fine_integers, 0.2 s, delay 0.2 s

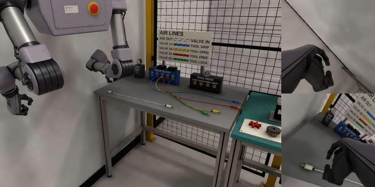R 265 -354 83, 0 0 -100, 7 -100 0, 6, tips 16 31 109, 22 61 110, 5 44 74, -11 40 66, -27 37 59. L 181 188 120, 28 -78 -56, -11 -60 79, 5, tips 16 -32 108, 22 -61 109, 5 -44 74, -11 -40 66, -27 -37 60. Base. Camera -837 387 559, 69 -61 -39, -67 -74 -2
26533,-35381,8271,-31387,-1080,69,596,1580,3140,10859,2213,6101,10999,500,4372,7410,-1130,4013,6634,-2696,3718,5909,18126,18763,11978,21834,327,3708,536,1555,-3202,10825,2216,-6106,10925,500,-4369,7428,-1129,-4000,6630,-2701,-3749,5971,0,0,0

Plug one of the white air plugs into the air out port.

27374,-35072,2913,-31437,-732,-15,546,1606,3190,10870,2243,6064,10963,500,4318,7377,-1150,4012,6643,-2676,3722,5905,18124,18763,11980,21833,328,3708,571,1563,-3206,10824,2208,-6118,10932,500,-4365,7468,-1131,-3999,6639,-2703,-3748,5979,4,2,4
